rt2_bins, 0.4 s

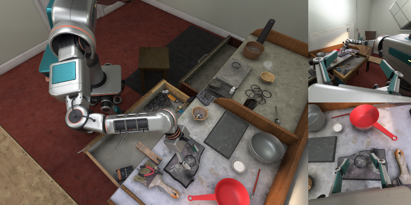R 598 -784 167, 46 -33 -82, -58 -82 0, 80. L 443 71 487, -21 -97 -7, -96 22 -19, 144. Camera 396 -1033 1007, 6 56 -83, 99 -10 1

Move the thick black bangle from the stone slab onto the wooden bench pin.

0 130 127 109 128 128 128 113 128 128 128 128 128 128 0
